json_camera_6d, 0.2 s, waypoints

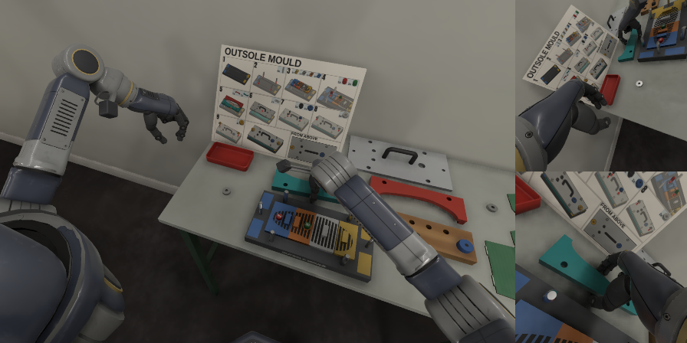R 161 49 723, 0 64 77, 25 -74 62, 54, tips 15 12 124, 24 82 126, 6 81 125, -10 40 66, -21 39 60. L -221 -89 651, 0 64 77, -91 33 -27, 24, tips 15 -27 125, 23 -66 125, 7 -66 125, -10 -40 66, -21 -39 59. Base. Camera 607, 0 -64 -77
{"right": {"position": [0.161, 0.049, 0.723], "rotation": [-0.968, -0.192, 0.159, 0.250, -0.744, 0.619], "gripper": 0.054, "thumb": [0.015, 0.012, 0.124], "index": [0.024, 0.082, 0.126], "middle": [0.006, 0.081, 0.125], "ring": [-0.010, 0.040, 0.066], "little": [-0.021, 0.039, 0.060]}, "left": {"position": [-0.221, -0.089, 0.651], "rotation": [0.422, 0.696, -0.581, -0.907, 0.327, -0.267], "gripper": 0.024, "thumb": [0.015, -0.027, 0.125], "index": [0.023, -0.066, 0.125], "middle": [0.007, -0.066, 0.125], "ring": [-0.010, -0.040, 0.066], "little": [-0.021, -0.039, 0.059]}, "base": [0.000, 0.000, 0.000]}

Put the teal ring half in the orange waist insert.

{"right": {"position": [0.161, 0.049, 0.722], "rotation": [-0.968, -0.192, 0.159, 0.250, -0.745, 0.619], "gripper": 0.044, "thumb": [0.015, 0.018, 0.124], "index": [0.024, 0.077, 0.126], "middle": [0.006, 0.077, 0.125], "ring": [-0.010, 0.040, 0.067], "little": [-0.021, 0.039, 0.059]}, "left": {"position": [-0.221, -0.089, 0.651], "rotation": [0.422, 0.696, -0.581, -0.907, 0.327, -0.267], "gripper": 0.024, "thumb": [0.015, -0.027, 0.125], "index": [0.023, -0.066, 0.125], "middle": [0.007, -0.066, 0.125], "ring": [-0.010, -0.040, 0.066], "little": [-0.022, -0.039, 0.059]}, "base": [0.000, 0.000, 0.000]}
